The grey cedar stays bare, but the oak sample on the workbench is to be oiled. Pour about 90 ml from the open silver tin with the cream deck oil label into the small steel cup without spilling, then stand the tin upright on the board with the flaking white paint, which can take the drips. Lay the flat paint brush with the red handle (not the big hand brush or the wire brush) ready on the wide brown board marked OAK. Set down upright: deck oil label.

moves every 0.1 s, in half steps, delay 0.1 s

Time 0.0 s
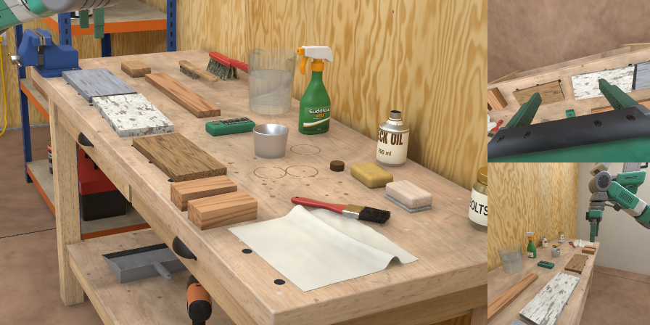C521 R414598703499600500455499589110e379573631

hold
R510502498501506502500e498492501
R526508494500514504500e497482503
R548514486500528511500e495464510
R573518478498540516500e498444518
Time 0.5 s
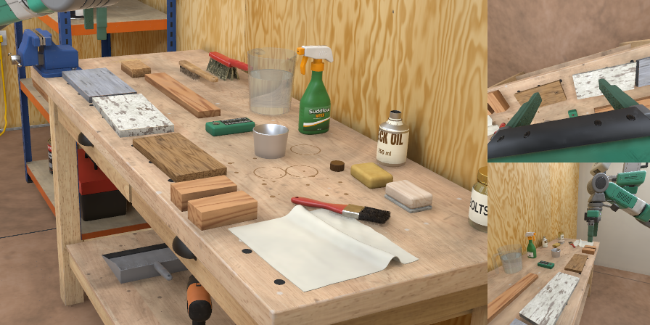C521 R419600702496600501464498593110e378570632

R591522469496552519500e509428529
R602526465497558520500e520418535
R609528465500560522500e536410544
R609526467502560521500e555428549
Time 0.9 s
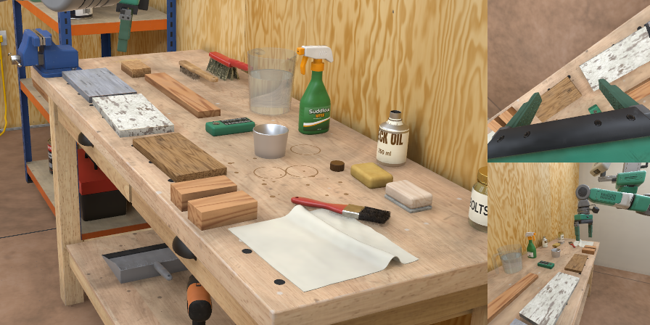C521 R439605695481598504502496600110e382554639

R611524472502560521500e571462550
R613524476503562520500e579484549
R614528478507562519500
R615530475512560519500
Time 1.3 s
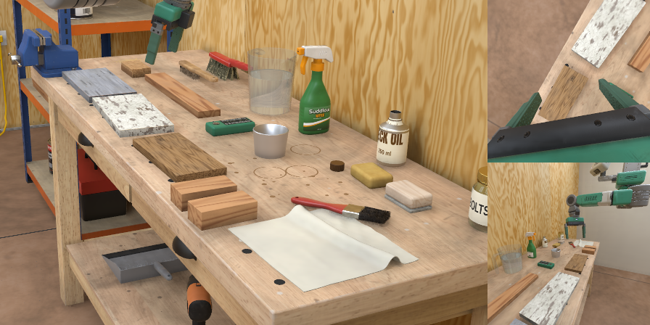C521 R461611690471594517543497590110e397549649

R618526474514560518500
R618530474515562516500
R616530473516562513500
R618526472518562512500e593494520
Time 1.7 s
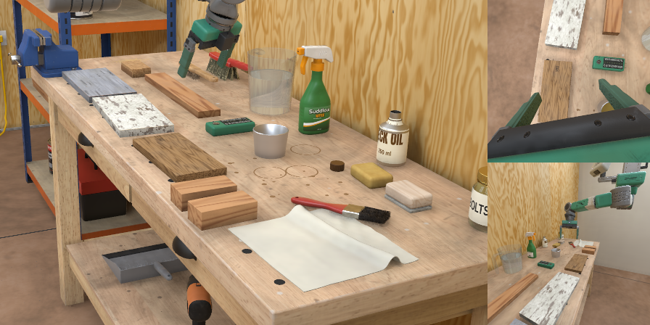C521 R484616685472588538577497564110e416549656

R620522473520560512500
R620522477521560509500
R620526477520560507500
R617524476521560505500
